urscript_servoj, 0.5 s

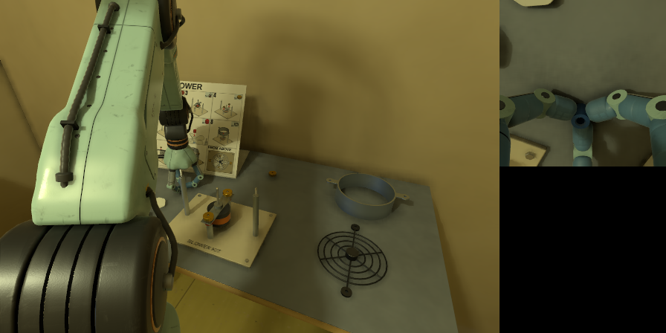R joints -30 47 88 -5 39 35, 466 283 1, -1 0 -100, 100 -3 -1, 10, tips 0 -15 132, 10 6 131, -11 6 131. Torso joints 280. Base. Camera -113 -190 526, 78 34 -53, 39 -92 0
servoj([-0.5168, 0.8140, 1.5432, -0.0915, 0.6756, 0.6184])
rq_move(237)
set_thumb([0.000, -0.015, 0.132])
set_index([0.010, 0.006, 0.131])
set_middle([-0.011, 0.006, 0.131])
set_torso([0.280])
set_base([0.000, 0.000, 0.0000])

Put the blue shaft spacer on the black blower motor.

servoj([-0.5216, 0.7455, 1.5568, -0.0866, 0.7303, 0.6164])
rq_move(255)
set_thumb([0.000, -0.010, 0.129])
set_index([0.004, 0.003, 0.127])
set_middle([-0.005, 0.003, 0.128])
